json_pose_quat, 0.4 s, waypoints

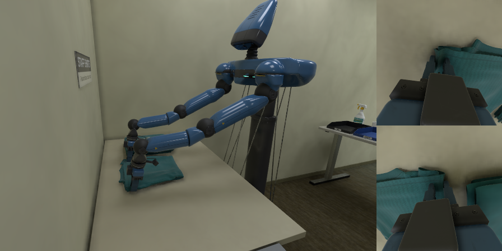R 757 -168 19, 19 15 -97, 0 -99 -15, 24. L 756 153 18, 19 -14 -97, 0 -99 14, 23. Base. Camera 806 1026 571, -34 -90 -27, -94 34 3
{"right": {"position": [0.757, -0.168, 0.019], "rotation": [0.075, -0.993, 0.007, -0.096], "gripper": 0.024}, "left": {"position": [0.756, 0.153, 0.018], "rotation": [0.071, 0.993, 0.005, 0.096], "gripper": 0.023}, "base": [0.000, 0.000, 0.000]}

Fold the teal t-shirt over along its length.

{"right": {"position": [0.757, -0.163, 0.015], "rotation": [0.084, -0.992, 0.008, -0.098], "gripper": 0.014}, "left": {"position": [0.757, 0.148, 0.014], "rotation": [0.084, 0.992, 0.006, 0.094], "gripper": 0.014}}
